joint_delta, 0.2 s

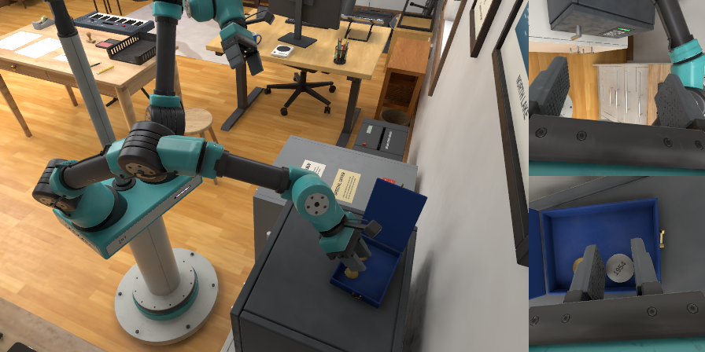R joints -24 58 58 -47 36 -139, 889 23 69, 67 8 -74, 13 -99 0, 31. L joints -28 -18 118 -17 40 -137, 412 232 321, 67 -39 -64, 2 -84 54, 94. Camera 982 -473 754, -43 59 -68, 81 59 0

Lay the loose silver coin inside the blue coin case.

R494575354546553443497 L500500500502500498500
